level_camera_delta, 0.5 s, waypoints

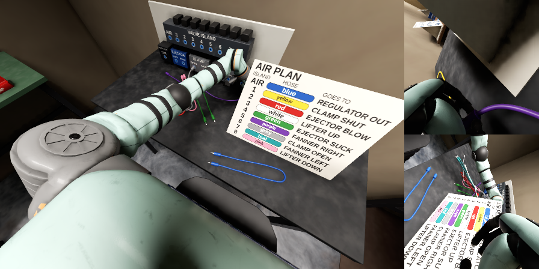R 397 249 77, 24 94 25, -72 0 70, 13, tips 14 22 90, 14 58 91, 5 36 62. L 212 498 520, 11 94 32, -90 -4 44, 3, tips 16 -27 90, 15 -48 91, 6 -38 52. Base. Head 30 56. Camera 540, -4 87 49, 100 5 0

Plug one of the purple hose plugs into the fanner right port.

R500500500500500500499t500500500i500500500m500500500 L496500496505500497497t501493497i501507496m500501501 B500500500
